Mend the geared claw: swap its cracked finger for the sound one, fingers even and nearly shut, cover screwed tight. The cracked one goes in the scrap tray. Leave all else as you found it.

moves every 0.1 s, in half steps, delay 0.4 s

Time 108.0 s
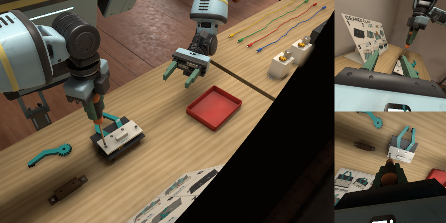C548 R457624357500600500540500591029e395563312 L507625390453501412412501547060e534561482

R502500501500604500500
R503498499500606500500e498476508
R501500498500606500500
R498500499500606500500
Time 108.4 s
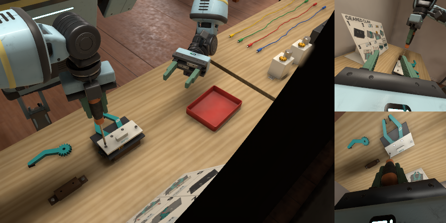C548 R457624357501600500593499536029e395559313 L507625390453501412412501547060e534561482

R496500499501604498500e495474509
R494500498501604498500
R497498497500606500500
R498500499500606500500
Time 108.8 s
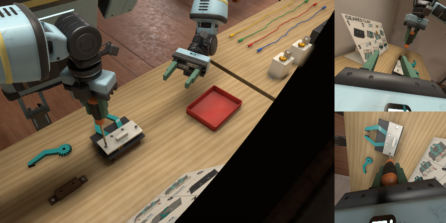C548 R458624357500600500591500459029e395554315 L507625390453501412412501547060e534561482

R498500499500606500500e501470517
R498500499500606500500
R500498500500606500500
R499500502500604500500
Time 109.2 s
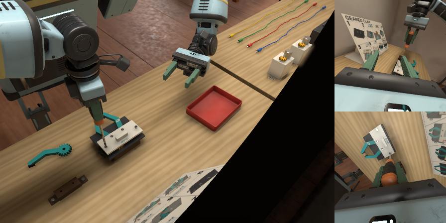C548 R457624356500600500537500407029e394549316 L507625390453500412412501547060e534561482

R500500500500602500500e503466524
R499500502500584500500
R500498500500560500500
R498500499500532500500
